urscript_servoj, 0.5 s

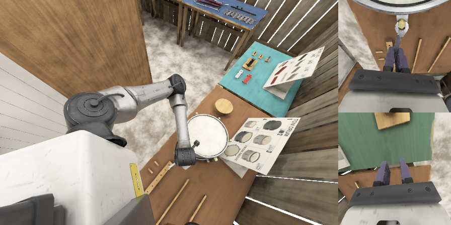R joints 26 1 -147 126 -147 95 -50, -151 -109 133, -28 -24 -93, -45 89 -9, 27. L joints 58 29 -108 128 -133 85 119, 263 78 178, 1 2 -100, 23 -97 -2, 9. Torso joints 760. Base. Head 70 64. Camera 181 58 868, 15 41 -90, 94 -35 0
servoj([0.4524, 0.0188, -2.5628, 2.2035, -2.5614, 1.6545, -0.8802]) # right
rq_move(182) # right
servoj([1.0187, 0.5044, -1.8799, 2.2270, -2.3156, 1.4789, 2.0743]) # left
rq_move(232) # left
set_torso([0.760])
set_base([0.000, 0.000, 0.0000])
set_head([1.2147, 1.1196])

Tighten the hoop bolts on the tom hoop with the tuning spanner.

servoj([1.0517, 0.5415, -1.9282, 2.2490, -2.3396, 1.4192, 1.8876]) # left
rq_move(255) # left
set_base([0.000, 0.000, -0.0002])
